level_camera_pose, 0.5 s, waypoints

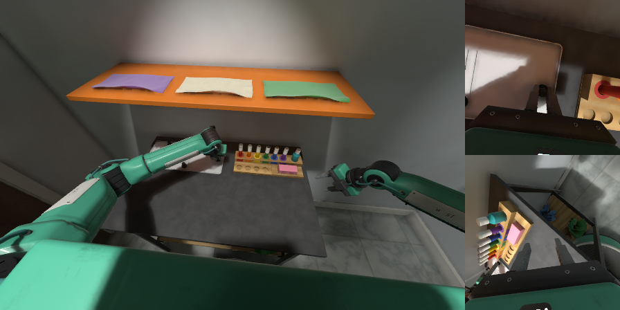R 385 575 344, -31 87 38, 54 50 -68, 50. L -81 631 537, 4 94 34, 99 0 -10, 16. Base. Head 6 49. Camera 669, 0 75 66, 100 0 0
R596644336469587538554550432050 L480658384504594534599500490016 B500500500 E500500

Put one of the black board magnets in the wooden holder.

L492650381503594534599501489012 E498498
